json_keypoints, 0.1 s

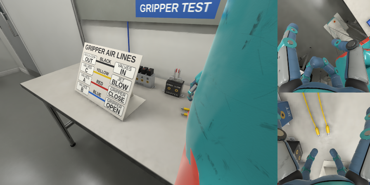R 120 -537 106, 13 1 -99, 64 76 9, 111, tips 0 -95 108, 95 0 109, 0 30 123, -30 0 123. L 414 47 606, 0 0 -100, 0 -100 0, 50, tips 0 32 123, 73 0 123, 0 -32 123, 17 0 79. Base. Head -57 35. Camera 123 -74 410, 44 -69 -58, -84 -54 0
{"right": {"points": [104.7, -537.6, 225.1, 77.7, -586.7, 100.3, 162.3, -486.7, 111.9], "thumb": [0.0, -95.1, 108.4], "index": [95.0, 0.0, 109.1], "middle": [0.0, 29.8, 122.8], "ring": [-29.6, 0.0, 123.3]}, "left": {"points": [414.2, 47.2, 726.0, 413.9, 12.2, 606.0, 414.1, 82.1, 606.0], "thumb": [0.0, 31.6, 123.1], "index": [72.8, 0.0, 123.1], "middle": [0.0, -31.6, 123.3], "ring": [17.1, 0.0, 79.4]}, "base": [0.0, 0.0, 0.000], "head": [-0.999, 0.618]}

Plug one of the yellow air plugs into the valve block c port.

{"right": {"points": [100.8, -536.9, 200.4, 78.0, -587.4, 75.2, 155.7, -481.3, 87.9], "thumb": [0.0, -95.1, 108.3], "index": [95.0, 0.0, 109.7], "middle": [0.0, 29.9, 122.7], "ring": [-30.2, 0.0, 123.6]}, "left": {"points": [414.7, 46.7, 725.9, 414.4, 12.0, 605.9, 414.6, 81.5, 605.9], "thumb": [0.0, 31.8, 123.0], "middle": [0.0, -31.3, 123.3], "ring": [17.0, 0.0, 79.4]}, "base": [0.0, 0.0, 0.001]}
